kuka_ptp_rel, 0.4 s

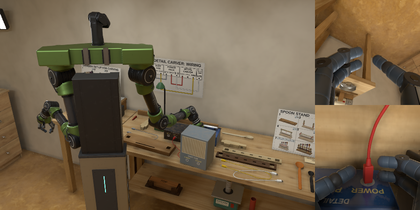R joints 45 15 71 -38 -74 -112, 380 -614 886, -8 4 -100, 31 95 1, 30, tips 0 -25 129, 12 22 130, -12 21 130. L joints 40 -20 132 -24 -76 -120, 326 449 1038, 31 3 -95, -9 100 0, 15, tips 0 17 145, 12 -16 146, -12 -16 146. Torso joints 779. Base. Camera -1448 -238 2030, 91 -4 -42, -5 -100 0

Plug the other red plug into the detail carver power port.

R: PTP_REL {A1 1.08, A2 -2.29, A3 9.69, A4 1.57, A5 -4.78, A6 -4.00}
R: GRIP(32.5)
R: SET_thumb({thumb_x 0.0, thumb_y 1.4, thumb_z 0.1})
L: PTP_REL {A1 0.11, A2 -0.03, A3 0.01, A4 0.08, A5 0.05, A6 -0.08}
L: GRIP(15.8)
